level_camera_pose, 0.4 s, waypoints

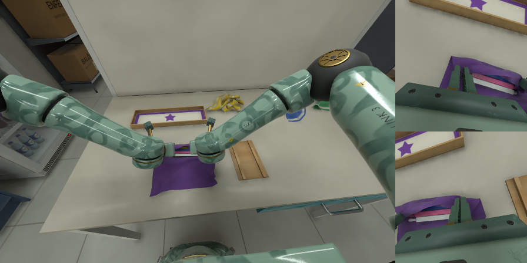R 23 471 327, -5 82 57, 100 2 7, 2. L -142 470 309, -6 82 56, 100 0 10, 8. Base. Head -6 49. Camera 1308, 0 75 66, 100 0 0
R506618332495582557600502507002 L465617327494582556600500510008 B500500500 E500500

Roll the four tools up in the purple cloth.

R507617332495582557600502507024 L463617327494583556600500510024 E504500
